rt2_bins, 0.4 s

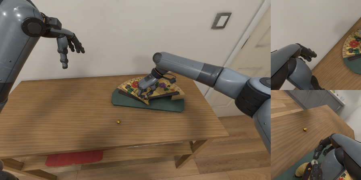R 584 22 84, 0 0 -100, -38 92 0, 3, tips 17 31 108, 25 57 109, 6 44 65, -13 41 58. L 516 319 345, 0 0 -100, -100 0 0, 96, tips 17 13 122, 29 -106 123, 6 -107 125, -18 -107 121. Base. Head 8 45. Camera 131 12 588, 70 10 -71, 14 -99 0

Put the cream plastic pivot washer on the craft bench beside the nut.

0 104 168 126 128 128 116 255 128 128 128 128 128 128 128 128 128 128 128 128 128 128 128 128 128 128 0 128 128 128 128 128 128 128 128 128 128 128 128 128 128 128 128 128
